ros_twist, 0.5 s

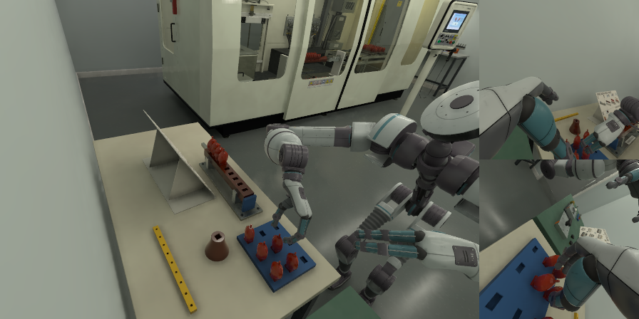R 742 -137 113, 50 -2 -86, 5 100 0, 51, tips 21 22 153, 34 94 155, 9 94 154. L 710 103 322, 8 -76 -65, -89 24 -39, 119, tips 21 14 152, 30 -130 154, 6 -130 154. Base. Camera 1212 187 769, -50 -64 -58, -82 56 9

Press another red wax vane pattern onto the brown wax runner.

right_twist: {linear: {x: 0.014, y: 0.000, z: -0.087}, angular: {x: -0.01, y: -0.01, z: 0.02}}
right_gripper: {position: 0.047}
right_thumb: {thumb_x: 0.000, thumb_y: 0.006, thumb_z: 0.000}
right_index: {index_x: -0.001, index_y: -0.009, index_z: 0.000}
right_middle: {middle_x: 0.000, middle_y: -0.008, middle_z: 0.000}
left_twist: {linear: {x: 0.000, y: 0.000, z: 0.000}, angular: {x: 0.00, y: 0.00, z: 0.00}}
left_gripper: {position: 0.119}
left_thumb: {thumb_x: 0.000, thumb_y: 0.000, thumb_z: 0.000}
left_index: {index_x: 0.000, index_y: 0.000, index_z: 0.000}
left_middle: {middle_x: 0.000, middle_y: 0.000, middle_z: 0.000}
cmd_vel: {linear: {x: 0.000, y: 0.000}, angular: {z: 0.000}}
